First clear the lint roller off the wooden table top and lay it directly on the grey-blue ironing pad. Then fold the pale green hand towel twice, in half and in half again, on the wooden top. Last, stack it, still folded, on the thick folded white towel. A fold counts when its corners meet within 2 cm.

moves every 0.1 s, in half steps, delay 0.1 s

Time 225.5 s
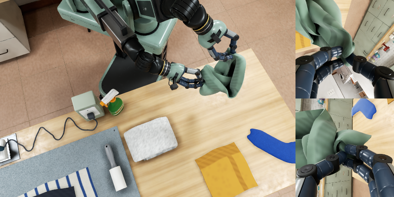C570 R550704344592536482461589478000t500495643i512508646m488502644e480684376 L567661351570569482568444547001t500510644i512490645m488492645e517636378

hold
hold
hold
hold
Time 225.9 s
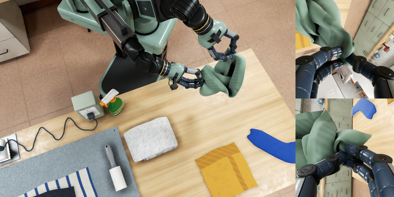C570 R550704344592536482461589478000t500495643i512508646m488502644e480684376 L567661351570569482568444547001t500510644i512490645m488492645e517636378

hold
hold
hold
hold
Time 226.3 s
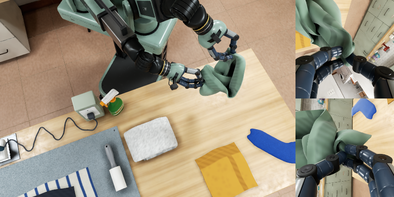C570 R550704344592536482461589478000t500495643i512508646m488502644e480684376 L567661351570569482568444547001t500510644i512490645m488492645e517636378

hold
hold
hold
hold
hold
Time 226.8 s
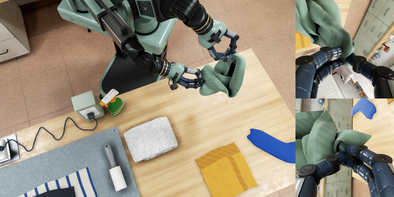C570 R550704344592536482461589478000t500495643i512508646m488502644e480684376 L567661351570569482568444547001t500510644i512490645m488492645e517636378

hold
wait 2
R499496503499498498500 L497498493500498504500
R498496507499496498500 L499498486497496510500
R499496513500492500500 L499498477493494516500
